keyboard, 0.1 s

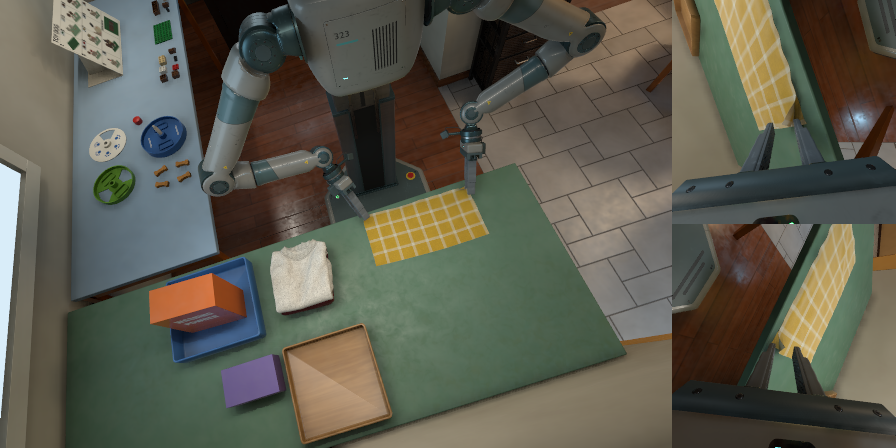R -97 1213 531, 46 70 -55, 45 -72 -53, 32. L 279 1211 603, 0 68 -73, 0 73 68, 36. Base. Camera 1244, -15 91 38, 99 16 0

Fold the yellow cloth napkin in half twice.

R> d1 s2 i2 j2 L> r1 s1 i3
